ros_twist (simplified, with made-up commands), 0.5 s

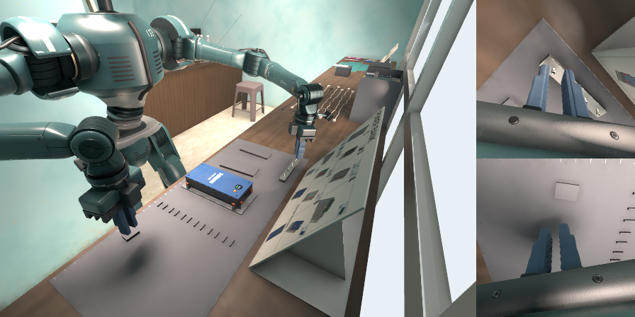R 386 -303 74, 0 0 -100, -26 97 0, 11. L 585 229 46, 0 0 -100, 55 -83 0, 17. Base. Camera 754 -465 462, -43 72 -54, 85 52 2

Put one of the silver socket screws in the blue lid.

right_twist: {linear: {x: 0.000, y: 0.000, z: 0.000}, angular: {x: 0.00, y: 0.00, z: 0.00}}
right_gripper: {position: 0.011}
left_twist: {linear: {x: -0.013, y: -0.001, z: -0.021}, angular: {x: 0.00, y: 0.00, z: 0.00}}
left_gripper: {position: 0.017}
cmd_vel: {linear: {x: 0.000, y: 0.000}, angular: {z: 0.000}}
